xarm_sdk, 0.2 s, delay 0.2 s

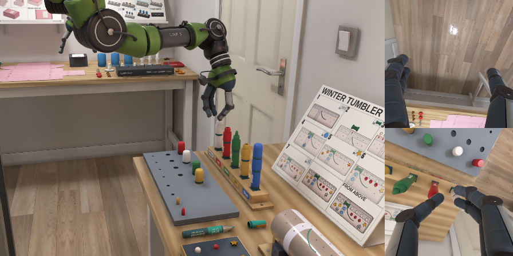R 563 -121 160, -6 12 -99, -39 91 14, 16, tips 0 -17 146, 12 16 147, -12 16 146. L 253 741 238, 0 0 -100, -100 0 0, 126, tips 0 75 145, 12 -74 147, -12 -74 147. Base. Camera 72 -1178 519, 34 88 -33, 93 -36 2
right.set_servo_cartesian([563.1, -121.1, 159.6, 172.1, -0.6, -157.0])
right.set_gripper_position(106)
right.move_thumb(0.0, -16.9, 145.7)
right.move_index(11.5, 16.5, 146.6)
right.move_middle(-11.5, 15.5, 146.3)
left.set_servo_cartesian([253.1, 740.7, 238.2, 179.9, -0.1, -90.0])
left.set_gripper_position(850)
left.move_thumb(0.0, 75.2, 145.4)
left.move_index(11.5, -74.1, 146.5)
left.move_middle(-11.5, -74.1, 146.5)
base.move(0.0, 0.0, 0.0)

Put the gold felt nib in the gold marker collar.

right.set_servo_cartesian([515.2, -174.8, 137.6, 172.7, -0.6, -154.9])
right.set_gripper_position(103)
right.move_thumb(0.0, -16.2, 145.0)
right.move_index(11.5, 16.1, 146.5)
right.move_middle(-11.5, 15.9, 146.4)
left.set_servo_cartesian([253.3, 741.1, 238.1, 179.9, -0.1, -90.0])
base.move(0.2, 0.1, 0.0)
